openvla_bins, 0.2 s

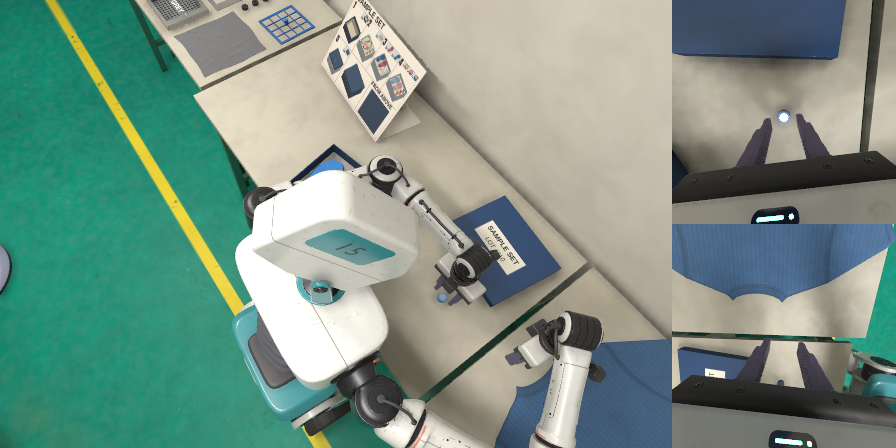R 438 306 998, -1 43 90, -88 43 -21, 50. L 312 198 1199, -2 43 90, 60 73 -34, 46. Base. Camera 1214, 1 -43 -90

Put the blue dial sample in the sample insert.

128 128 128 128 128 128 99 128 132 136 127 130 129 83 128 128 128
